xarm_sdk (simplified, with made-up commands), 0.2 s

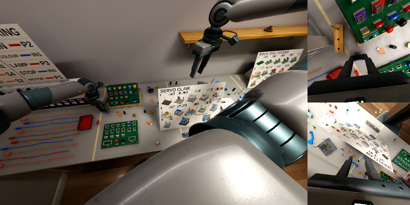R 377 -493 333, 0 0 -100, 0 100 0, 50. L 654 47 40, 0 0 -100, -69 -72 0, 43. Base. Head -33 54. Camera 117 -42 698, 49 -32 -81, -55 -84 0
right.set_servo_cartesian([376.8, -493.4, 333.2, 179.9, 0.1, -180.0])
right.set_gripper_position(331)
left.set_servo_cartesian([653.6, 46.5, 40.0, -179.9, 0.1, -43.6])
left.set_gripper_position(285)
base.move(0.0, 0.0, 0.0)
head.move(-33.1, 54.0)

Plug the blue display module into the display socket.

right.set_servo_cartesian([376.6, -493.4, 333.3, 179.9, 0.1, -180.0])
left.set_servo_cartesian([628.3, 39.4, 83.1, -179.9, 0.2, -41.3])
left.set_gripper_position(219)
base.move(-0.2, 0.0, 0.0)
